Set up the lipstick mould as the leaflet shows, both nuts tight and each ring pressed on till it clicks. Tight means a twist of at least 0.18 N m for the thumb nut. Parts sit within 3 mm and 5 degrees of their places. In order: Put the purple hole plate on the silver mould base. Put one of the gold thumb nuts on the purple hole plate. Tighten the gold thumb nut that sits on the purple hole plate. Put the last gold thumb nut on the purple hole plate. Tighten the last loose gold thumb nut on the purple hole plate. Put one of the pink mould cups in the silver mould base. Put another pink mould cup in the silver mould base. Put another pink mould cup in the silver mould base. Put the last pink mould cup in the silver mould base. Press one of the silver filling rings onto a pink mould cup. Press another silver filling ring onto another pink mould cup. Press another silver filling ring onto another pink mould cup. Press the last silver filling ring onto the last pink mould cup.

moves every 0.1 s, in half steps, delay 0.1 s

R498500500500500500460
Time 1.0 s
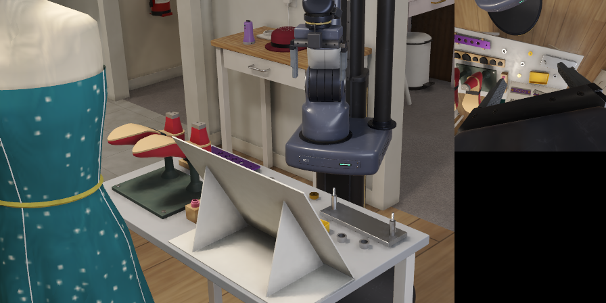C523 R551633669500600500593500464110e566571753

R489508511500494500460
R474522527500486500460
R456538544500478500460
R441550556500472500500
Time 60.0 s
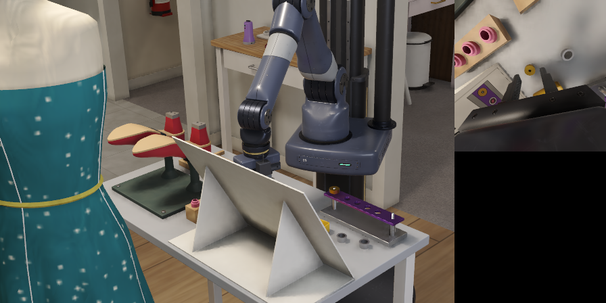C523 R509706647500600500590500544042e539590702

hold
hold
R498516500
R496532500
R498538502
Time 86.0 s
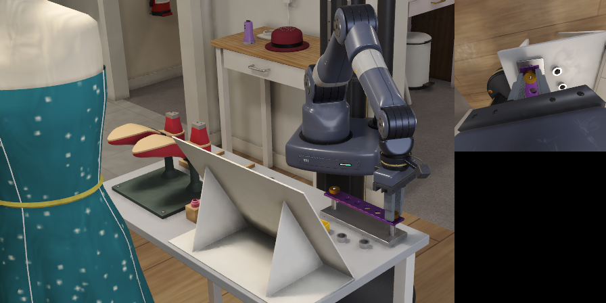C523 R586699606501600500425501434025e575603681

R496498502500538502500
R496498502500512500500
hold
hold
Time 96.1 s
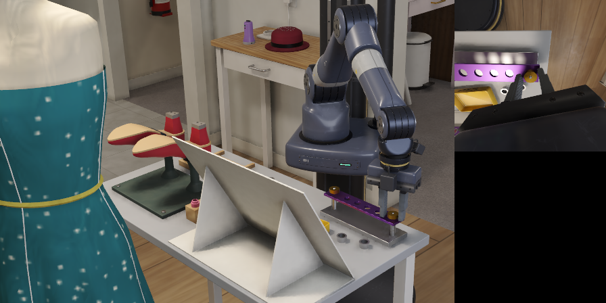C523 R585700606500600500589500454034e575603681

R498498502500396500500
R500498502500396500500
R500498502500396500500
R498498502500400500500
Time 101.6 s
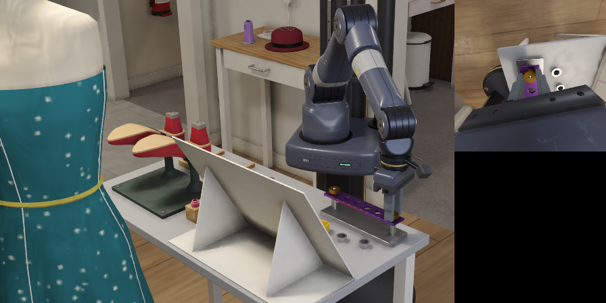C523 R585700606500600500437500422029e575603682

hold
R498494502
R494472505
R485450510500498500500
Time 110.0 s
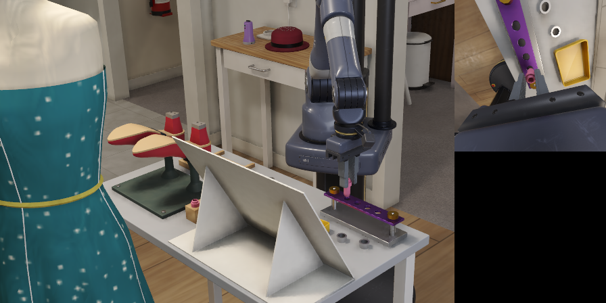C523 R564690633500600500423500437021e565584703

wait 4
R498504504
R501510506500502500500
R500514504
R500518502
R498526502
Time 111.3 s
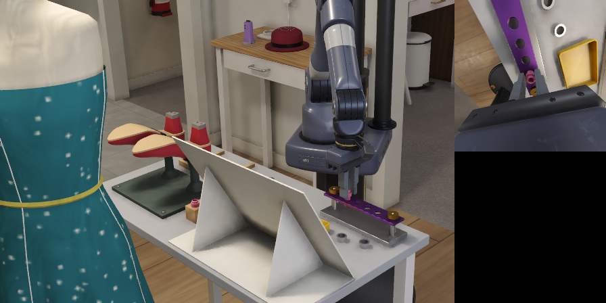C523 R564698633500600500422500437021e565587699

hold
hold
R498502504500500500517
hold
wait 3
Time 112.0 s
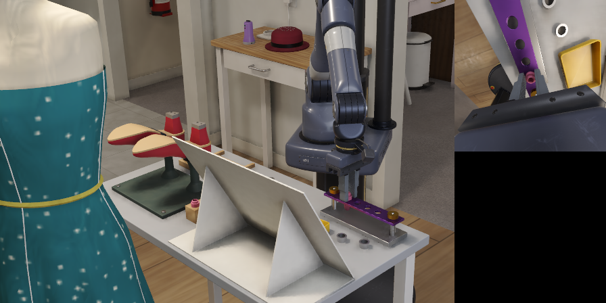C523 R564700633500600500422500437021e565587698

hold
hold
hold
R496484500
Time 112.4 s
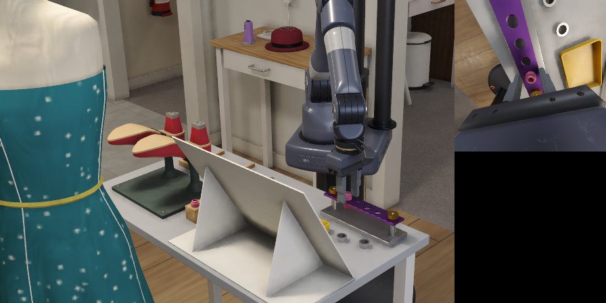C523 R564700633500600500422500437038e565587698

R492460501
R471450511
R434458526
R411476537
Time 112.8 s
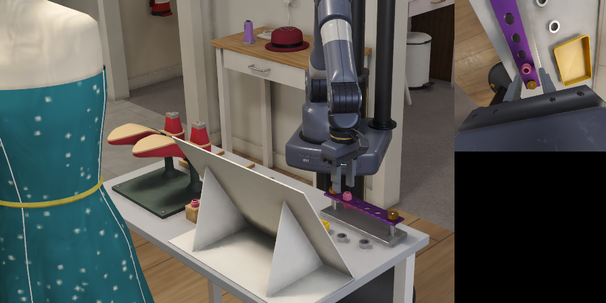C523 R559692635500600500422500437038e563585702

R404488542
R404494542
R401494540
R401496540
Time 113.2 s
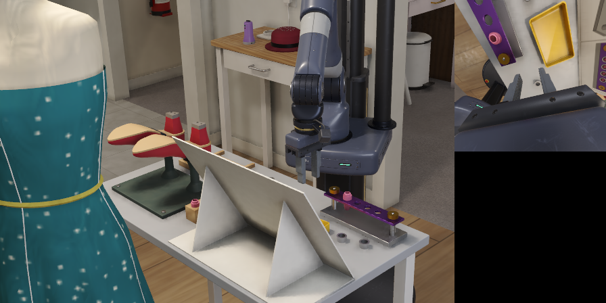C523 R538690644501600500422501437038e556581709

R398496542
R400500542
R398504542
R399504540
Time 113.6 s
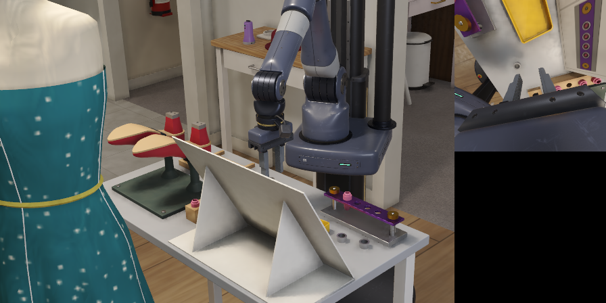C523 R516690653501600500422501437038e547581713

R397502540
R409510537
R428528529
R452534519
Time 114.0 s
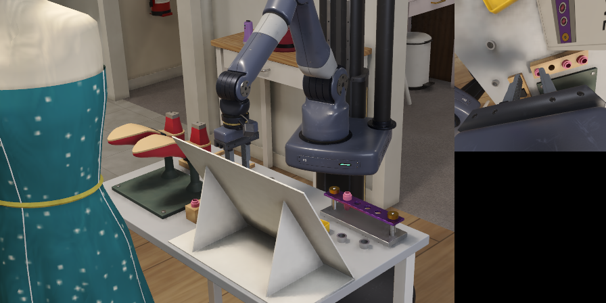C523 R495692661501600500422501437038e538583715

R479528508
R496518502
hold
R500500500
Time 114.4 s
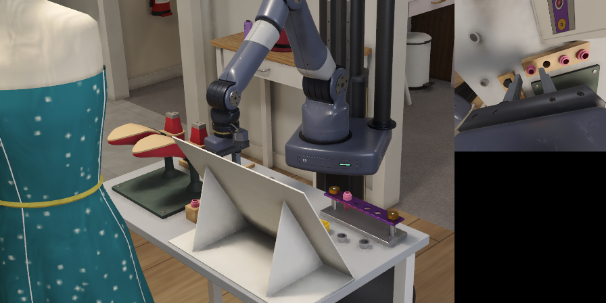C523 R491698663501600500422501437038e533586713

hold
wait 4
R502500500
hold
hold
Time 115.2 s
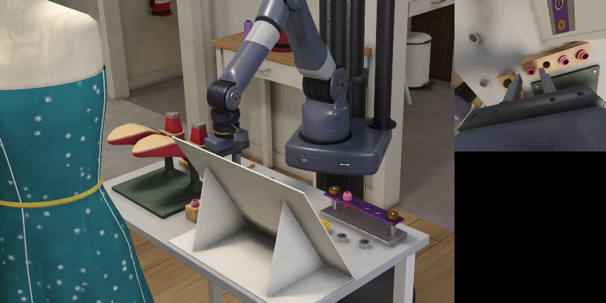C523 R491698662500600500422500437038e533586712

hold
R500514502
R500530500
R500532500
R500526500
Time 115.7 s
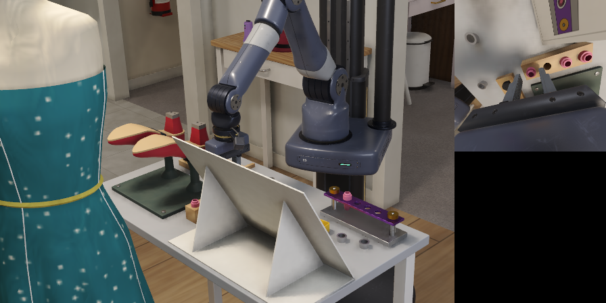C523 R491701662500600500422500437038e532587711

R500514502
hold
hold
R500498500498500500479
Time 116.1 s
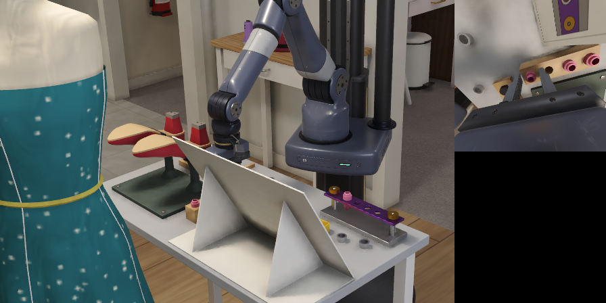C523 R491705662500600500422500437038e531588709

hold
R500500502500500500500
hold
hold
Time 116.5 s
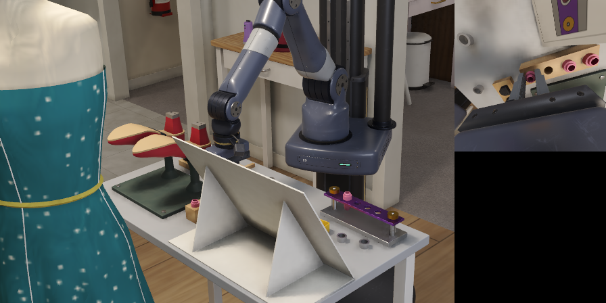C523 R491705662500600500422500437022e531588709

hold
R500496502500500500495
R500474502
R498450502
R498446500
R500456500
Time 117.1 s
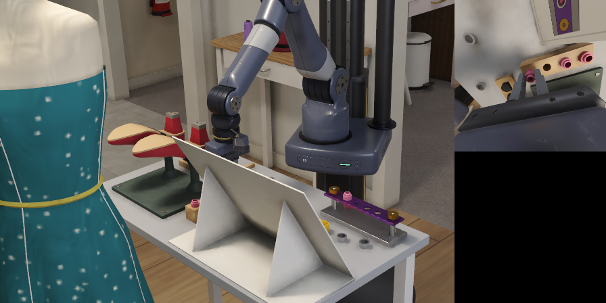C523 R491699662500600500422500437021e532586712

R500474500
hold
R500498500
hold
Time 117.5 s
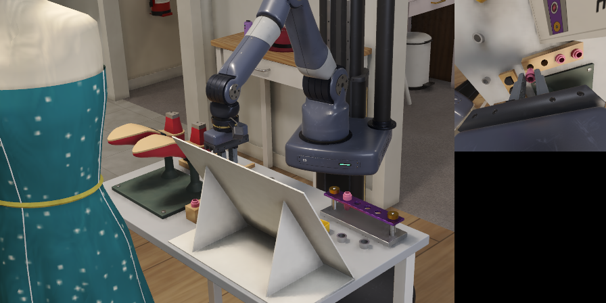C523 R491693662500600500422500437021e534584714

R504498500
R525496490
R552492479
R575492469
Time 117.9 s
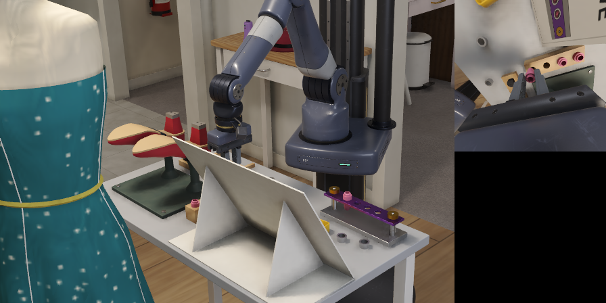C523 R494693660500600500422500437021e536584714

R591492461
R596490458
R596484458
R598484458
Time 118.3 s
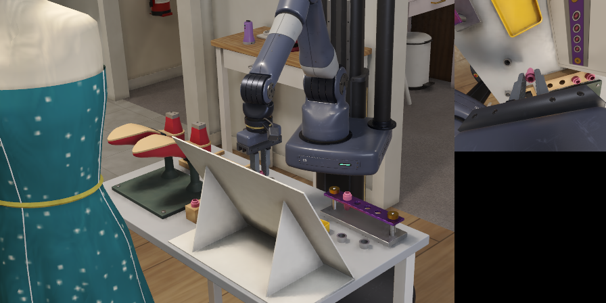C523 R514691651500600500422500437021e544582712

R600484458
R600484458
R598484458
R597486462
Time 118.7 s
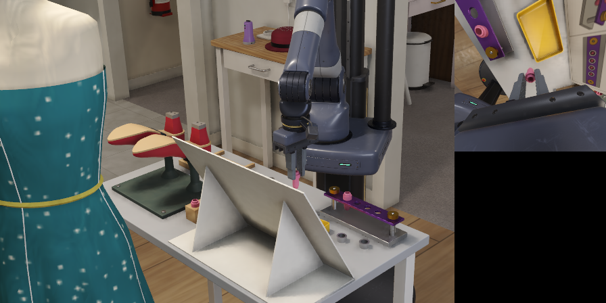C523 R536687641500600500422500437021e553581710

R595486465
R595486461
R594488457
R581498462
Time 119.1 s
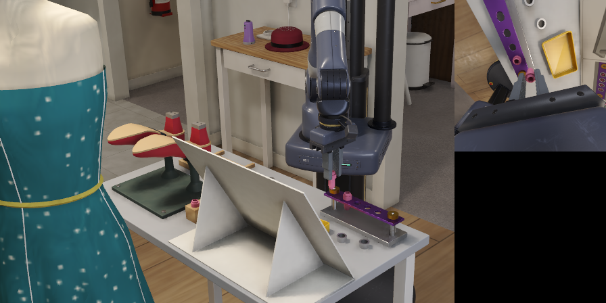C523 R557685632500600500422500437021e561583706

R560510472
R537520484
R516524496
R502518502
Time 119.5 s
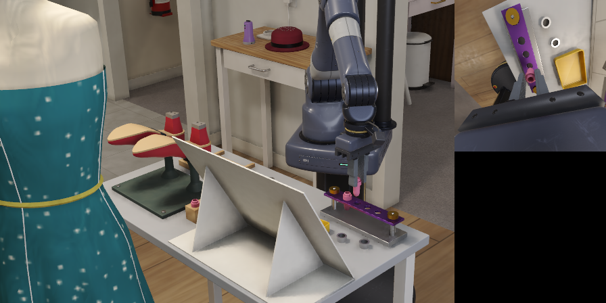C523 R569688627500600500422500437021e567586700

R498510502
R498504500
hold
hold
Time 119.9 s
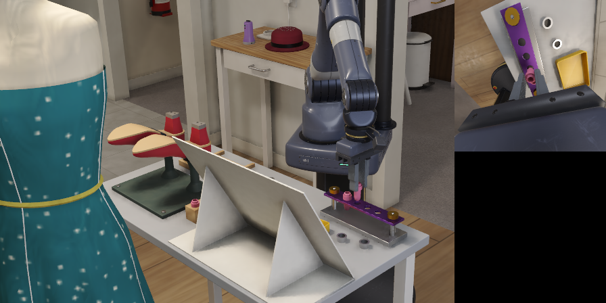C523 R569690627500600500422500437021e567587699

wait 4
R498498504
hold
R498498502
hold
hold
R500506502
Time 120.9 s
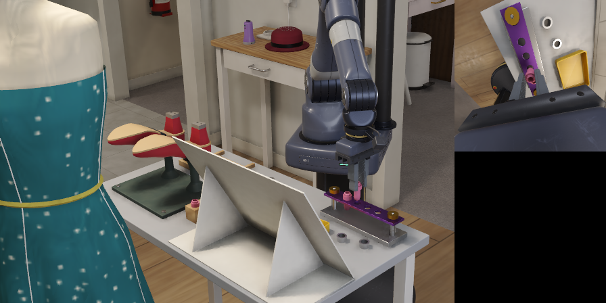C523 R569690627500600500422500437021e567587699

R500512502
R500516502
R500518502
R500524502
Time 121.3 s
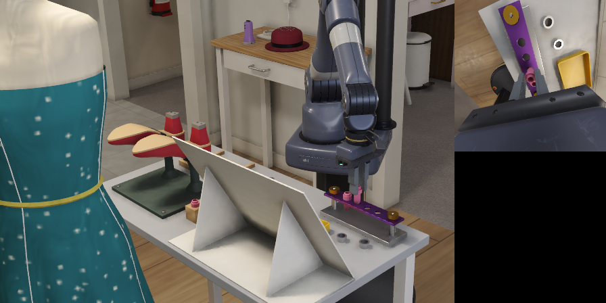C523 R569693627500600500422500437021e567588698

R500528502
R498528504
R498522502
R498514502
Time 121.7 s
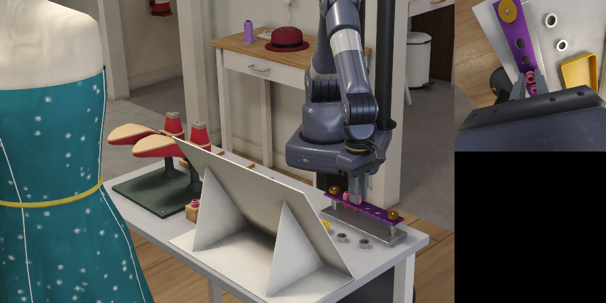C523 R569699627500600500422500437021e567589695

hold
hold
R500502502500500500517
hold
hold
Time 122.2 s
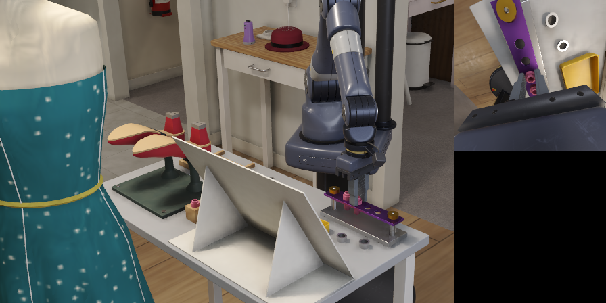C523 R569700627500600500422500437024e567590695

hold
hold
hold
R496484502500498500500
R494460503500496500500
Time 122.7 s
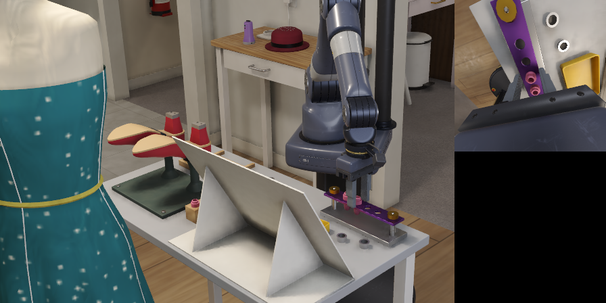C523 R569700627500600500422500437038e567590694

R475450508500482500500
R441456516500458500500
R414472522500442500500
R402486528500434500500
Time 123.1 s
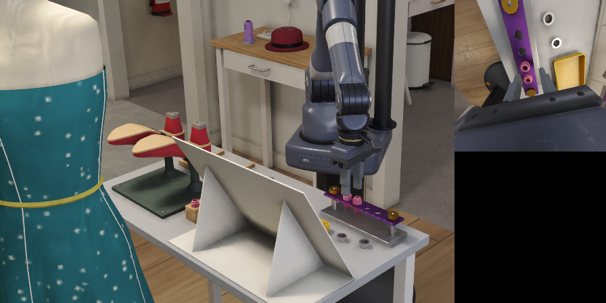C523 R563692629500600500433500425038e564586699

R398494528500430500500
R398496526500430500500
R402498524500430500500
R398496524500428502500
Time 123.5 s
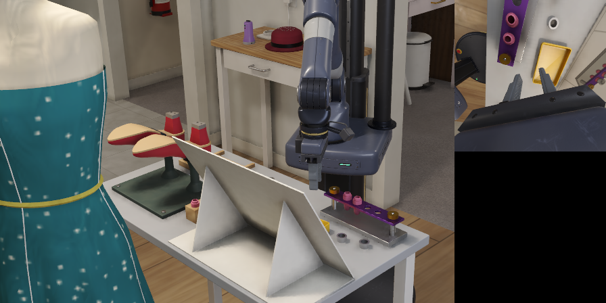C523 R541690634501600500478500402038e555584704

R400498526500430502500
R404500527500432500500
R402502528500430500500
R402500530500430502500
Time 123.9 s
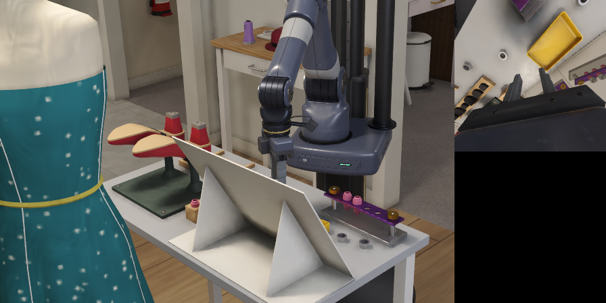C523 R519689640501600500532500405038e546585706

R400500530500430502500
R396500528500428502500
R400500526500430502500
R400500528500430500500
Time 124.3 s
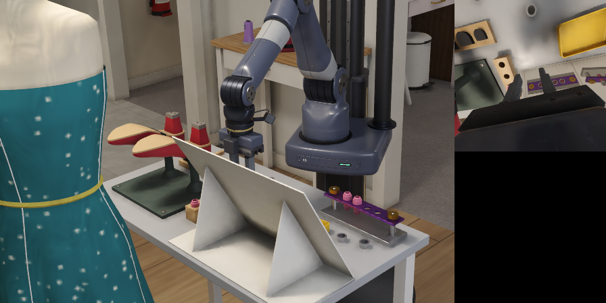C523 R497690646500600500576500435038e537587707

R414512522500438500500
R433528515500454502500
R459534508500472502500
R484528502500488502500
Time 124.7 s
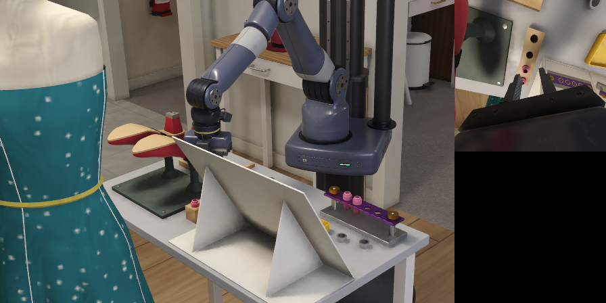C523 R478693651501600500597500475038e526593706

R498516500
hold
hold
hold
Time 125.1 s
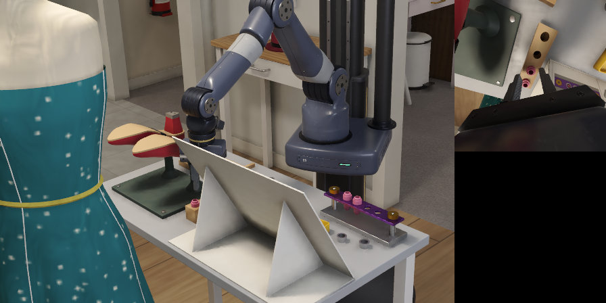C523 R476697651500600500598500480038e524595705

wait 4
R502500500
hold
hold
hold
R500512502
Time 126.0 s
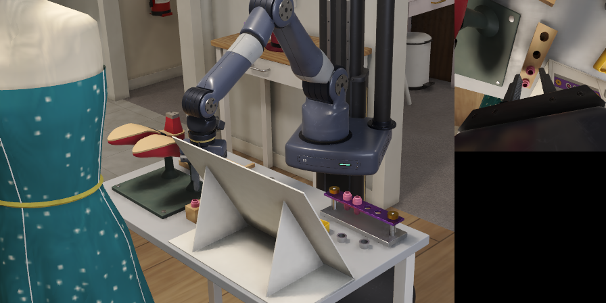C523 R476697650500600500598500480038e524595704

R500528500
R500534500
R500530500
R500518500
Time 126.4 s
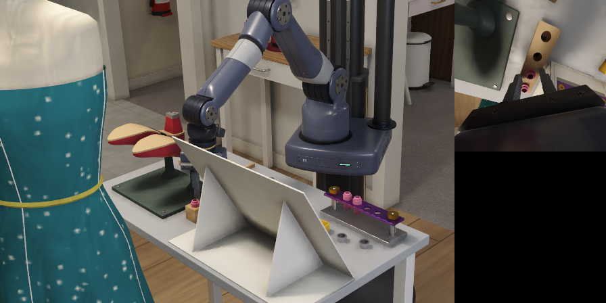C523 R476703650500600500598500480038e523597703

hold
hold
hold
R500498502500500500479
hold
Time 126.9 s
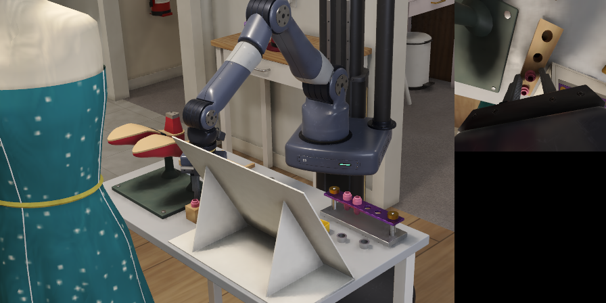C523 R476705650500600500598500480038e522598702

hold
hold
hold
hold
R502486500500500500495
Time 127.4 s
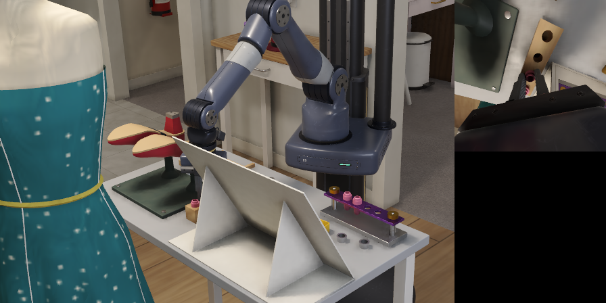C523 R476705650500600501598500480021e522598702

R502462498
R502446498
R504448502
R504462502
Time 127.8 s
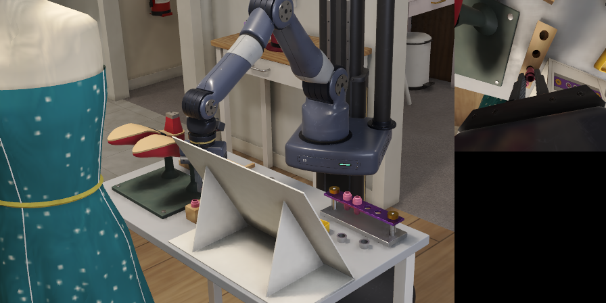C523 R476697650500600500598500480021e524595704

R502480502
hold
hold
hold
R502472498
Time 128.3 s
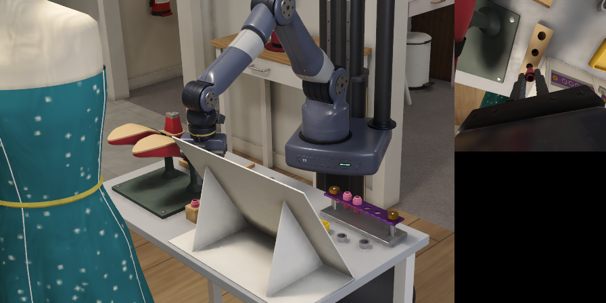C523 R476693650500600501598500480021e525593705

R510444495498496500500
R539434490498488500500
R571444485500482500500
R590464477502478500500
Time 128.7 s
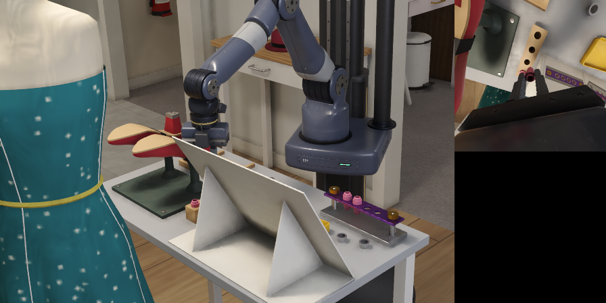C523 R480684648500600500599500484021e530590708

R596488475500474498500
R602500472500472498500
R604502470500474500500
R608502469500474500500
